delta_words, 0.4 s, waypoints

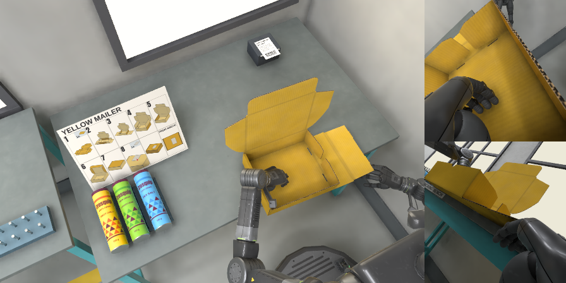R 576 1398 547, -77 59 26, -56 -81 19, 75, tips 15 2 124, 21 91 125, 4 92 125, -13 93 121, -28 93 108. L 191 1314 486, -1 100 0, -88 -1 -47, 61, tips 15 -9 124, 21 -84 125, 4 -85 125, -13 -84 122, -28 -87 109. Base. Camera 2112, -3 88 47, 100 4 0

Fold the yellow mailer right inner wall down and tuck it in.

R left 6 up 71 tipnear 1 ccw 2 tipright 4 open 1t500501500i500500500m499500501r500500500l500500500 L left 1 down 8 near 3 tipnear 1 tipleft 1 close 1t500500500i500500500m501501502r500500500l500500500 B500500500
